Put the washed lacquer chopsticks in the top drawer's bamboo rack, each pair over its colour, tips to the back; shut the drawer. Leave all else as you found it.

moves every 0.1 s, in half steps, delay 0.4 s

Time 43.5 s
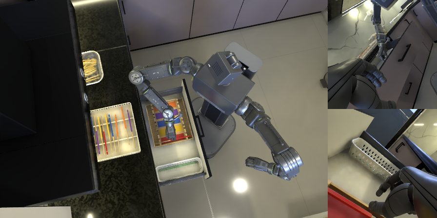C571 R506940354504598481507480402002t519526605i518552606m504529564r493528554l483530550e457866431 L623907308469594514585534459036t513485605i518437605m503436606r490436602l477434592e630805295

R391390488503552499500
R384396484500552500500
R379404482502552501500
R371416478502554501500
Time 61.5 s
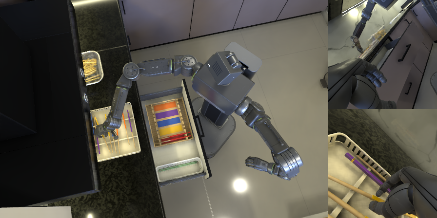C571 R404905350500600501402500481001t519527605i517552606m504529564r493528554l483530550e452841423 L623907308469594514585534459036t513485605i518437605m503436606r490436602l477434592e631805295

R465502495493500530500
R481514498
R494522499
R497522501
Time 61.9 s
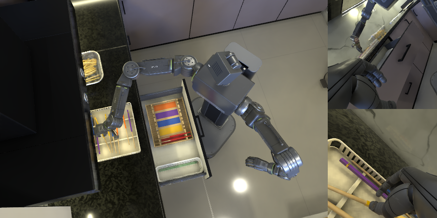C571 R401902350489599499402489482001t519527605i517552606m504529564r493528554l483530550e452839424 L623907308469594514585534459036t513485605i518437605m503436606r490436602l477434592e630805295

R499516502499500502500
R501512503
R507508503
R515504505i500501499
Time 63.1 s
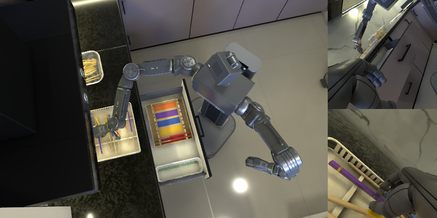C571 R398906349476597495405476482001t519527605i518552604m504529564r493528554l483530550e452843424 L623907308469594514585534459036t513485605i518437605m503436606r490436602l477434592e630805295

Ri500502500
hold
hold
hold
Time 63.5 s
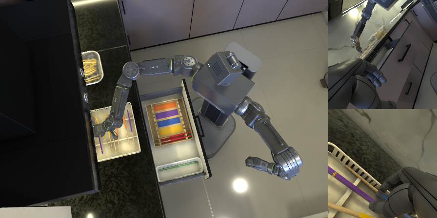C571 R398901349486599498403486482000t519527605i518550605m504529564r493528554l483530550e452839423 L623906308469594514585534459036t513485605i518437605m503436606r490436602l477434592e630805295

R494500499502492490500
R486502496503484484500
R486512496503484484500
R491524496
R498528499
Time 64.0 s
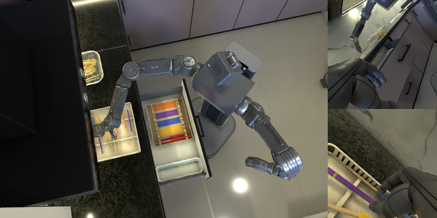C571 R398901349489599499402489481001t519527605i518552605m504529564r493528554l483530550e452839422 L623907308469594514585534459036t513485605i518437605m503436606r490436602l477434592e630805295

R501528503
R501522503
R501516503
hold
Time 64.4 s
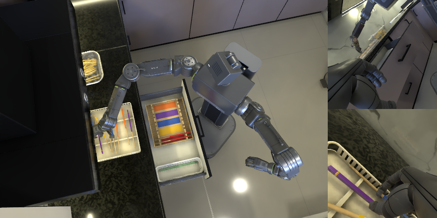C571 R396902349497600500403497475001t519527605i518552605m504529564r493528554l483530550e452840421 L623907308469594514585534459036t513485605i518437605m503436606r490436602l477434592e630805295

hold
hold
hold
Rt499506500i500494500
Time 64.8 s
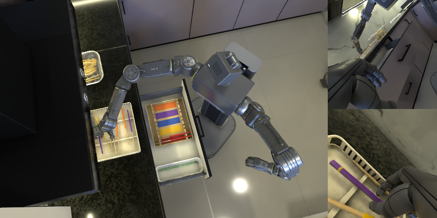C571 R396906348497600500403498474001t519527605i518552605m504529564r493528554l483530550e452842420 L623907308469594514585534459036t513485605i518437605m503436606r490436602l477434592e630805295

hold
hold
hold
Rt499504499i500496499
Rt499505499i499495499
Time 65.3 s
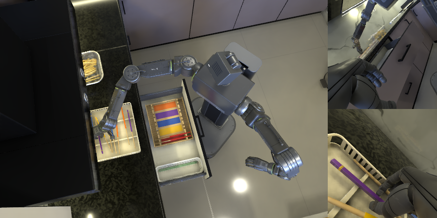C571 R396907348497600500403497474000t519528605i518551605m504529564r493528554l483530550e452842420 L623907308469594514585534459036t513485605i518437605m503436606r490436602l477434592e630805295

Rt499506498i499493498
Rt499507498i499492498
Rt500508497i500492497
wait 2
R501488503
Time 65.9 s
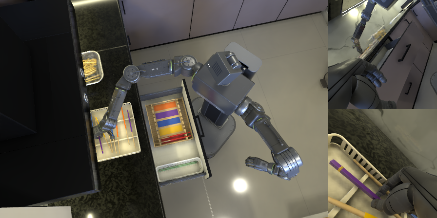C571 R396907348497600500403497474000t517531605i517547606m504529564r493528554l483530550e452842420 L623907308469594514585534459036t513485605i518437605m503436606r490436602l477434592e630805295

R505472504
R522452504499496497500
R543440502499492497500
R576438502501484494500e498464543
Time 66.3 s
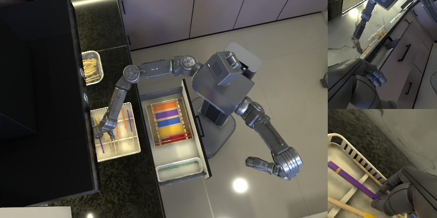C571 R396907348497600500403497474000t517531605i518547606m504529564r493528554l483530550e452842420 L623907308469594514585534459036t513485605i518437605m503436606r490436602l477434592e630805295

R601444505502478492500e497466549
R626456507503474488500e500468553
R640468507503472488500
R648478508503470488500
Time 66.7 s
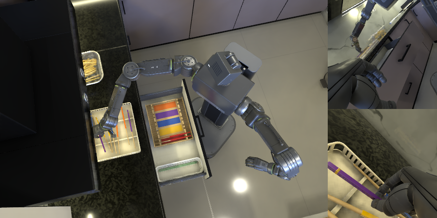C571 R400900349498600499404498472000t517531605i518547606m504529564r493528554l483530550e452839423 L623907308469594514585534459036t513485605i518437605m503436606r490436602l477434592e630805295

R651486506506470487500
R656494506506470487500
R659500505506470487500
R657500504506470487500e500492500
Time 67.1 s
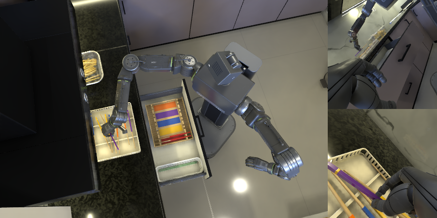C571 R416894349502600500408502461000t517531605i518547606m504529564r493528554l483530550e451834431 L623907308469594514585534459036t513485605i518437605m503436606r490436602l477434592e631805295

R654498505505470489500e500490491
R653500507505472489500e498490479
R653508511505472489500e498496475
R650516509505472489500
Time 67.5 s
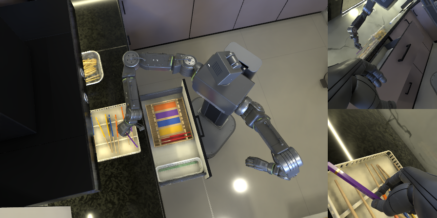C571 R443892350508600504417509445000t517531605i518547606m504529564r493528554l483530550e452834435 L623907308469594514585534459036t513485605i518437605m503436606r490436602l477434592e630805295

R648526508502470490500
R645534509502470490500e501504441
R645546514502468492500e504502429
R635564522498466495500e504516434
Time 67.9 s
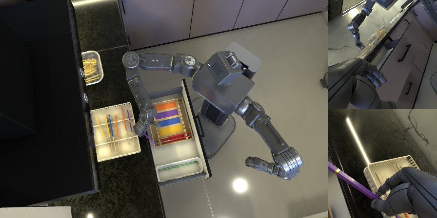C571 R467893351512599508427514434000t517532605i518547606m504529564r493528554l483530550e452832433 L623907308469594514585534459036t513485605i518437605m503436606r490436602l477434592e631805295

R618584535497464497500e503540446
R593600551494460499500e501568483
R569612569491458500500e502586521
R546616587489454504500
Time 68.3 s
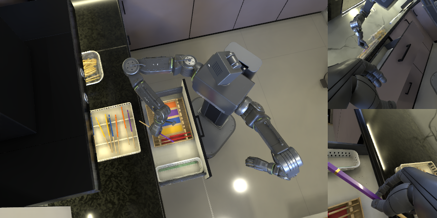C571 R489898352514598511439517423000t517532605i518547606m504529564r493528554l483530550e452833425 L623907308469594514585534459036t513485605i518437605m503436606r490436602l477434592e630805295

R527614598489452506500
R514602610489450506500e511570624
R504590616489450506500e521558655
R496578624488450508500e535540677
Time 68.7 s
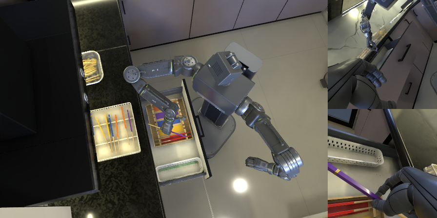C571 R503914359511599511457515411000t516532605i518547606m504529564r493528554l483530550e452841420 L623907307469594514585534459036t513485605i518437605m503436606r490436602l477434592e630805295

R491570630488450508500e544514677
R488564631488452508500e550490659
R487560624489454506500e547476627
R487558604491460505500
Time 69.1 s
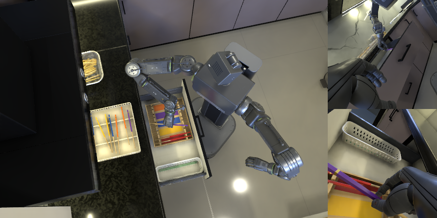C571 R505930375506600507482508402000t516532605i518547606m504529564r493528554l483530550e453853436 L623907308469594514585534459036t513485605i518437605m503436606r490436602l477434592e631805295

R490558584495468502500
R496552557497478501500
R498542534
R501526518498494499500
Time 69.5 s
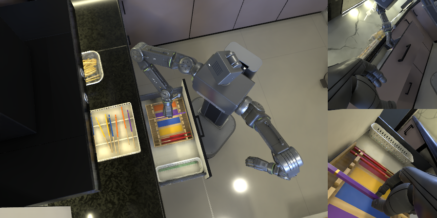C571 R503941394501600501508501400000t516532605i518547606m504529564r493528554l483530550e460854462 L623906308469594514585534459036t513485605i518437605m503436606r490436602l477434592e631805295

R501514507
hold
hold
hold
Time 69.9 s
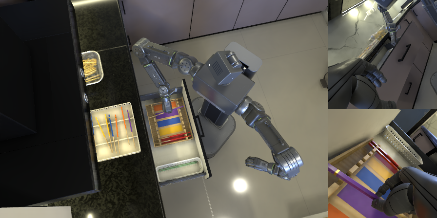C571 R502949403500600499520499402000t516532605i518547606m504529564r493528554l483530550e464853468 L623907308469594514585534459036t513485605i518437605m503436606r490436602l477434592e631805295

hold
R500500504501510503500
R499502506501520503500
R500506509501522503500
R499510506501520503500
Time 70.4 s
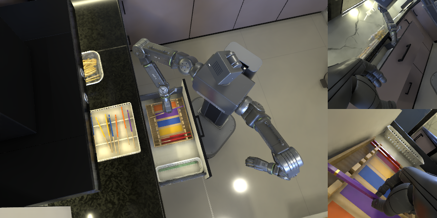C571 R502950404500600498520498402000t516532605i518547606m504529564r493528554l483530550e464854468 L623907308469594514585534459036t513485605i518437605m503436606r490436602l477434592e631805295

R500516504
R501518503
R501516503
R501512503
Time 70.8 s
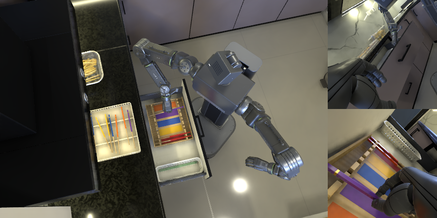C571 R502951405499600499512499401000t516532605i518547606m504529564r493528554l483530550e464855468 L623907308469594514585534459036t513485605i518437605m503436606r490436602l477434592e631805295

hold
hold
hold
Rt504494500i500505500
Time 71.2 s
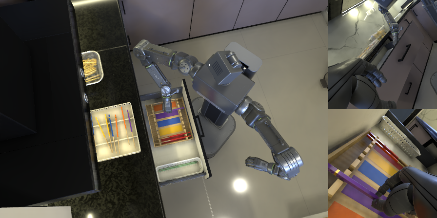C571 R502953405498600500508500400000t516532605i518547606m504529564r493528554l483530550e464857467 L623907308469594514585534459036t513485605i518437605m503436606r490436602l477434592e631805295

Rt508490499i500507500
Rt510487498i500507500
Rt503495499
Rt497502501i499500500
Rt494505502i500498500
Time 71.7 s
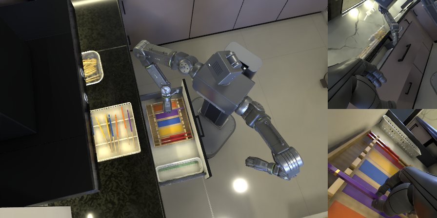C571 R502954405498600500508500400000t517531605i518548606m504529564r493528554l483530550e464858467 L623907308469594514585534459036t513485605i518437605m503436606r490436602l477434592e631805295

Rt496504501i500498500
Rt498503500
hold
hold
